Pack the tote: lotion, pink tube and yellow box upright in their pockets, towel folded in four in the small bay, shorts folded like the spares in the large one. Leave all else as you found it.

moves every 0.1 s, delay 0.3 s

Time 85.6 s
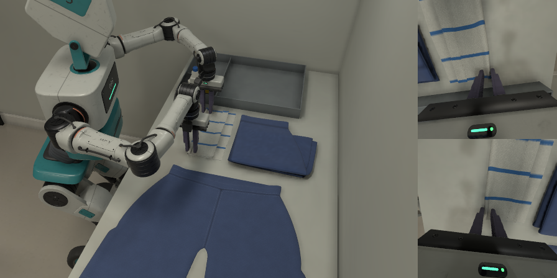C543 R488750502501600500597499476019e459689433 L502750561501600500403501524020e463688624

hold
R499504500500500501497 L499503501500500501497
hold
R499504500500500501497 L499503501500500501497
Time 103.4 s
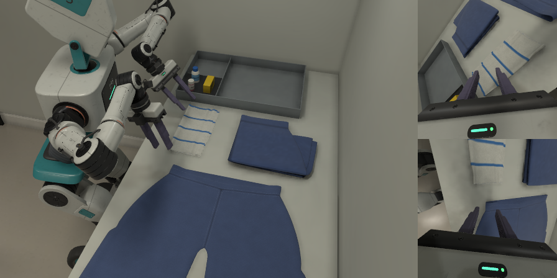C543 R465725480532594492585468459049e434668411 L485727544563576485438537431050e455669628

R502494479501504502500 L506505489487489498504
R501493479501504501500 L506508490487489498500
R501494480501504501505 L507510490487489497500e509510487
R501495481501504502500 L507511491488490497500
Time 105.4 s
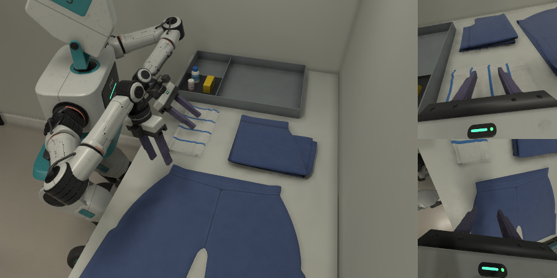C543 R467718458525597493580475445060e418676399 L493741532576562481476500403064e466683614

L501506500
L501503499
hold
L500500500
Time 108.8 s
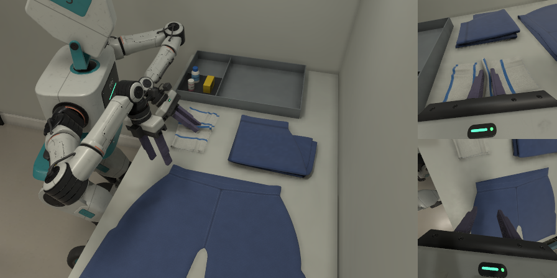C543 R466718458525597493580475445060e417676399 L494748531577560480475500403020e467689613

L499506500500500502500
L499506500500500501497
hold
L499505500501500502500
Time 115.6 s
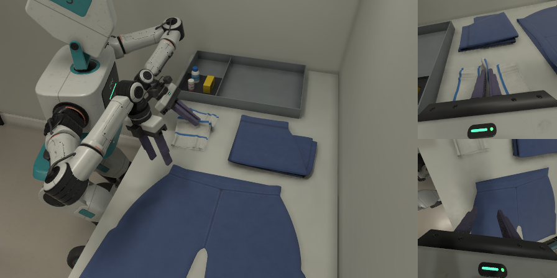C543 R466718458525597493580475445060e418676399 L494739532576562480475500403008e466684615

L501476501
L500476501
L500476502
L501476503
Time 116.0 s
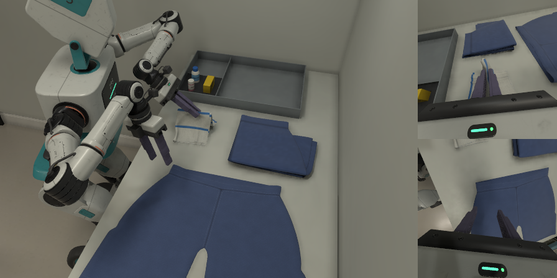C543 R466718458525597493580475445060e418676399 L495729532576562480475500403008e464677616

L501477504e492486506
L500477506
L500477507
L500478508
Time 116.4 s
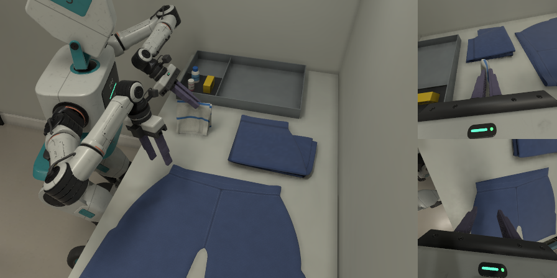C543 R466718458525597493580475445060e418676399 L495718533576563480475500403008e462673619

L501478509
L501479508
L501482507
L500487505
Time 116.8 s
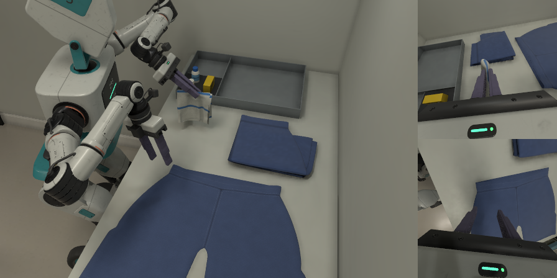C543 R466718458525597493580475445060e417676399 L495708536576563480475500403008e458668623

L500492503
L500496501
hold
hold
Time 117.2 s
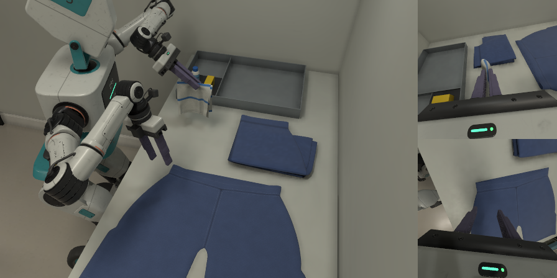C543 R466718458525597493580475445060e417676399 L495701539575563480475500403008e455666626

hold
hold
hold
hold
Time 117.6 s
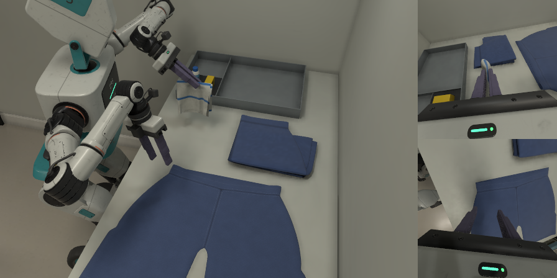C543 R466718458525597493580475445060e417676399 L495701539576563480475500403008e455665626

hold
hold
hold
hold
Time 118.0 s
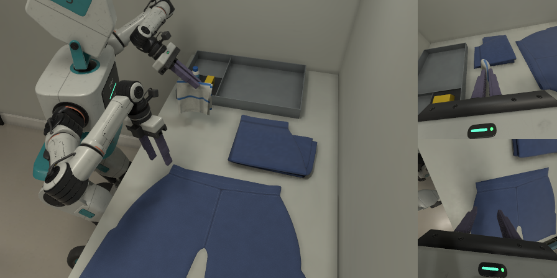C543 R466718458525597493580475445060e417676399 L495701539576562480475500403008e455665626

hold
hold
hold
hold
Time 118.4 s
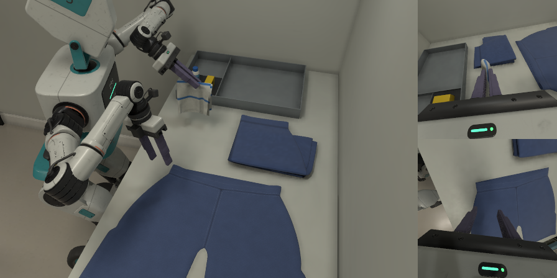C543 R466718458525597493580475445060e417676399 L495701539576562480475500403008e455665626

L501498506500499500500
L502497513500499499500
L502494521500499499500
L502493527e483504526
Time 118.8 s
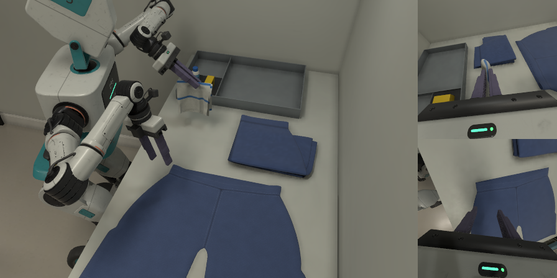C543 R466718458525597493580475445060e417676399 L495701539576563480475500403008e455665626

L503492530
L503492532
L503492533501500500500
L503492533
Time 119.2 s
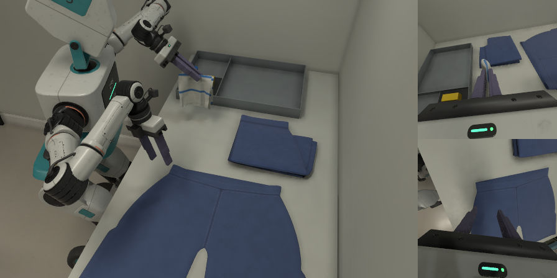C543 R466718458525597493580475445060e417676399 L496698549576562481476500403008e450667634

L503494533
L504494534501499500500
L504495534502499499500
L504496534502500499500
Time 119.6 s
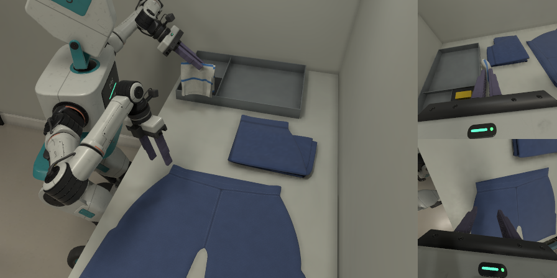C543 R466718458525597493580475445060e417676399 L498694563576562481476500403008e440672646

L503497534502500500500
L504497534503500500500
L504498534503499499500
L504499534503499499500
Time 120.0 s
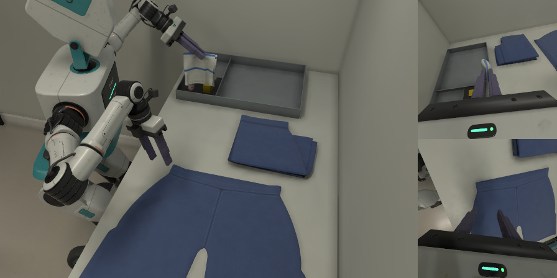C543 R466718458525597493580475445060e417676399 L499692578577562483476503403008e430678656

L504500534503500499500
L504500534503500499500
L504500535503499499500
L503500534503499500500
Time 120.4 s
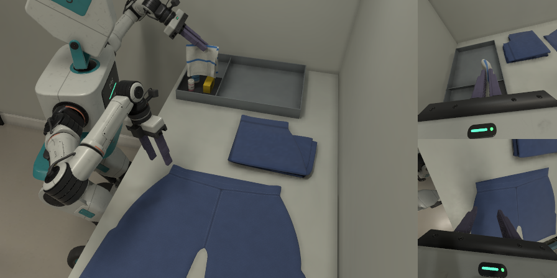C543 R466718458525597493580475445060e417676399 L501692593578561486476507403008e419684661

L504500534503500500500
L504501534504500499500
L504502535504500499500
L504502534504500499500
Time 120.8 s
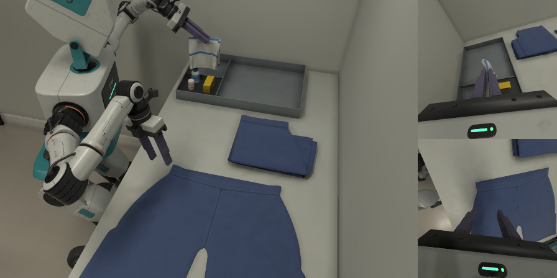C543 R466718458525597493580475445060e417676399 L503692608578561488476511403008e410689665

L505504534504500499500
L505505533504499499500
L506508533505499499500
L507510533506500499500
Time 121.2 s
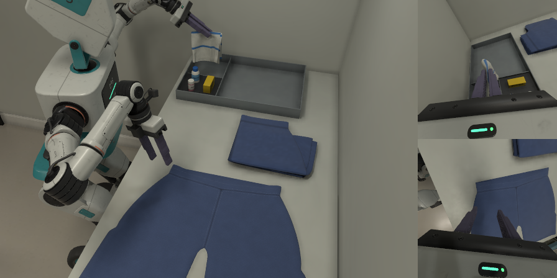C543 R466718458525597493580475445060e417676399 L505693623579561491476517404008e402692666

L507512532506500499500e488507500
L506515530506499498500e489508500
Re499498500 L505520525505499498500e488508500
L504524521505500499500
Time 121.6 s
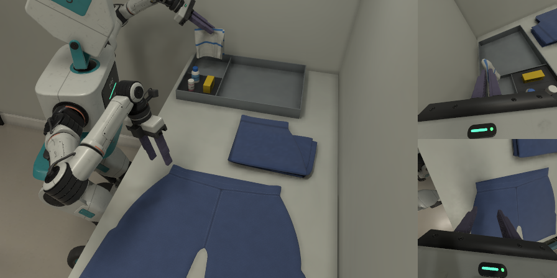C543 R466718458525597493580475445060e417676399 L508697637580560496477525406008e396694667

L503525514
L502527508502500500500
L501519504502500499500
L500512502
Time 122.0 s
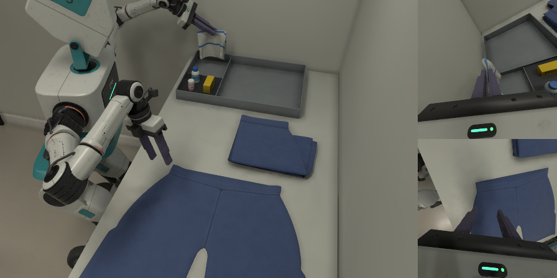C543 R466718458525597493580475445060e417676399 L510706648581559501477533408008e391697667

L500506501
hold
hold
hold
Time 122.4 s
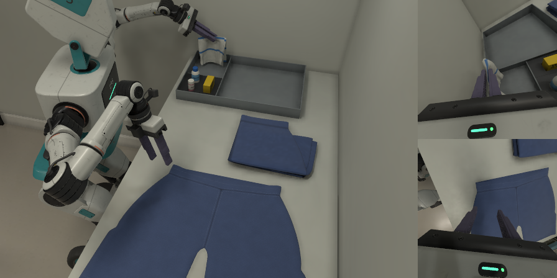C543 R466718458525597493580475445060e417676399 L511713650582558502478534409008e387698666

hold
hold
hold
hold
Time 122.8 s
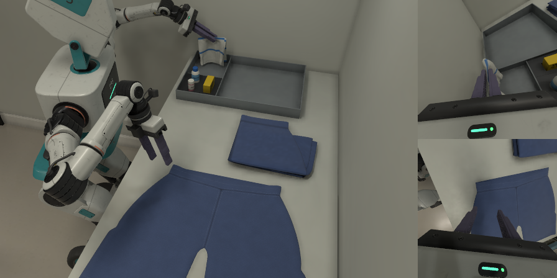C543 R466718458525597493580475445060e417676399 L511714650582558502478534409008e387699666

hold
hold
hold
hold
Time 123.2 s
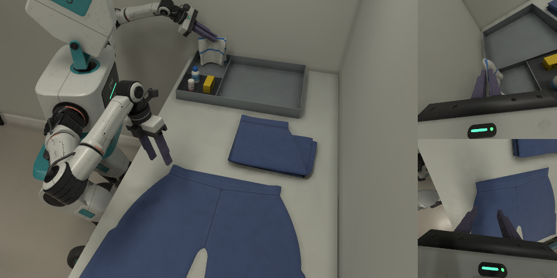C543 R466718458525597493580475445060e417676399 L511713650582558502478534409008e387698666

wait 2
L501501502
L501503504500501500500
L502505507
L503507509
L502510505
L501512501
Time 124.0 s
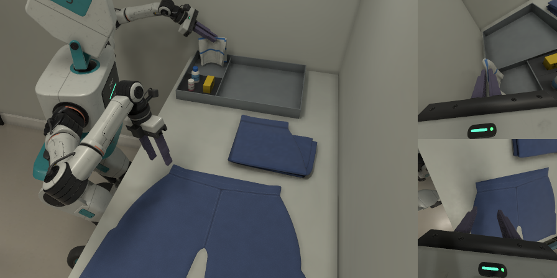C543 R466718458525597493580475445060e417676399 L511714651582558501477534409008e387699666

L499511496
L498510492
L498510490
L498510490499500500500
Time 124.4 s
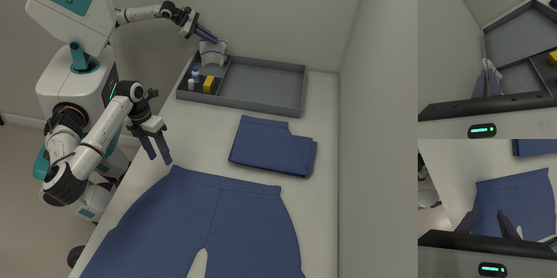C543 R466718458525597493580475445060e417676399 L512719652582558501477534409008e386699666

L497510490
L497510490499500501500
L498510490
L498510490499500500500
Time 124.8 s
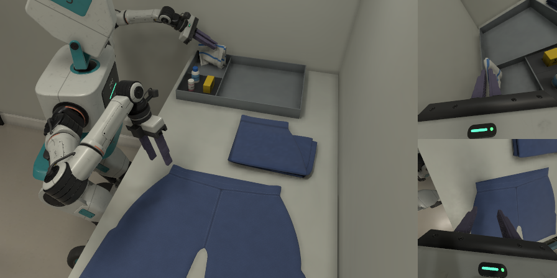C543 R466718458525597493580475445060e417676399 L511723648582558501477534409008e385699666

L498510490
L498510490499500501500
L498511490
L497511490498500500500
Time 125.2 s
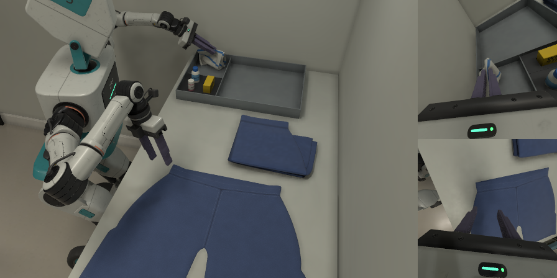C543 R466718458525597493580475445060e417676399 L510727644581558500477533408008e384699666

L497510491498500500500
L497511490498501501500
L498511490498501501500
L498511491497500500500
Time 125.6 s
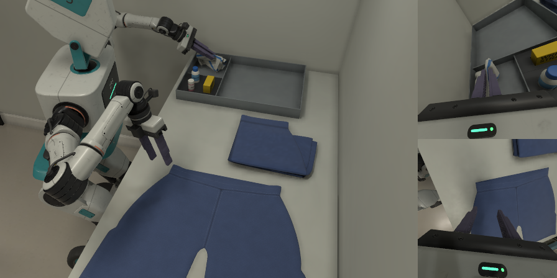C543 R466718458525597493580475445060e417676399 L509732640581559499477530408008e384698666

L498511491
L498511491498500501500
L498511491497500501500
L498511491497500501500
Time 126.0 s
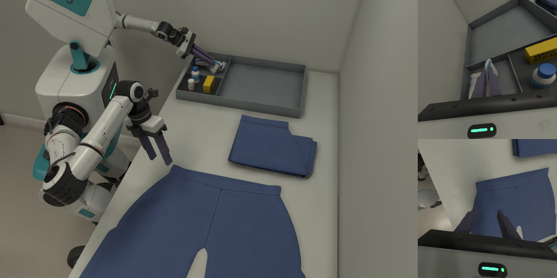C543 R466718458525597493580475445060e417676399 L508737636581559497476527407008e384698666

L498510491497500501500
L498509492497500501500
L498507495
L499504497499500500500
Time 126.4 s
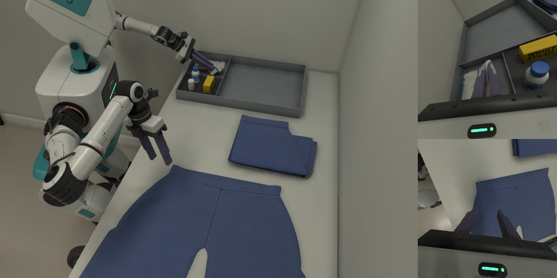C543 R466718458525597493580475445060e417676399 L507742632580560495476523406008e385698666

L500502499
hold
L500500500
hold
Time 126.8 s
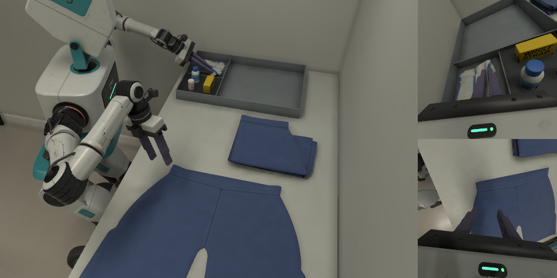C543 R466718458525597493580475445060e417676399 L506744630579560493476521405008e385698666

L500499500
L500496501e499504499
L501493502499500500500
L501488502
L501484503499500500500
L501481503499500500500
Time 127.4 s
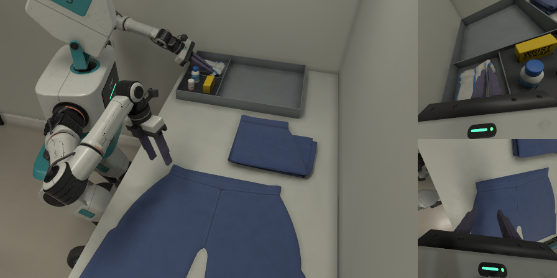C543 R466718458525597493580475445060e417676399 L506744630579560493476521405008e385699666

L501481503499500500500
L501480502
L500480502
L500479500
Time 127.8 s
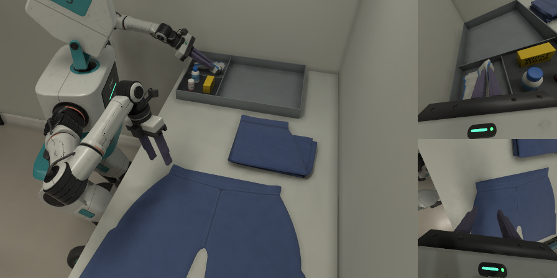C543 R466718458525597493580475445060e417676399 L507737631579560492476519405008e384699666

L500479499501500500500
L500480498
L500480497502500500500
L499480497502500499500
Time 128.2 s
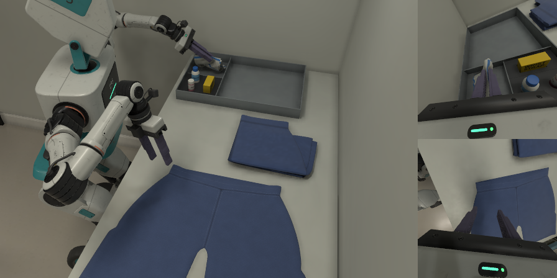C543 R466718458525597493580475445060e417676399 L507728632579560492476519405008e385699666

L499480497502500499500
L500482497
L500484497502500500500
L500488498
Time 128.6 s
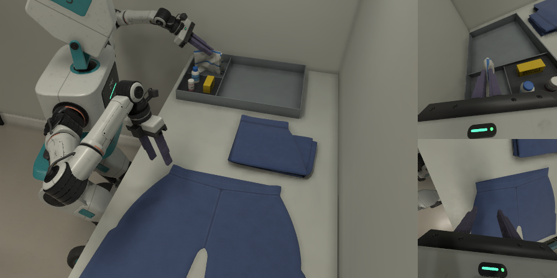C543 R466718458525597493580475445060e417676399 L507719630580560493476521405008e388698666

L500492499
hold
hold
hold
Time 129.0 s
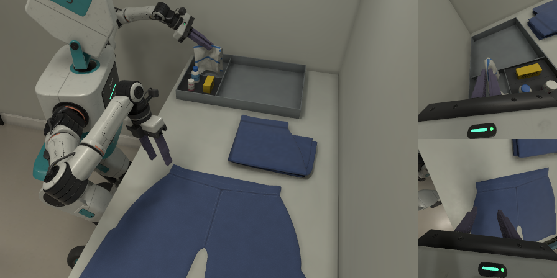C543 R466718458525597493580475445060e417676399 L506712629580560495476524406008e391697667

hold
hold
hold
hold
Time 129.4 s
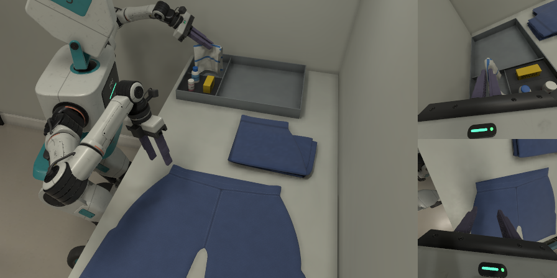C543 R466718458525597493580475445060e417676399 L507712629580560495476523406008e391697667

hold
hold
hold
hold
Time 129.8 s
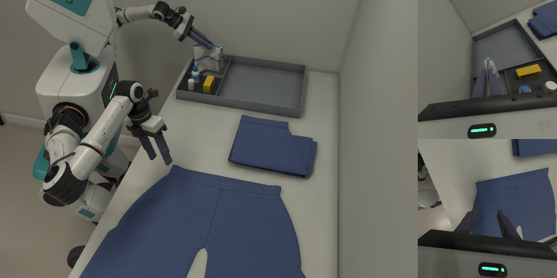C543 R466718458525597493580475445060e417676399 L507712629580560495476524406008e391697667

hold
hold
hold
hold
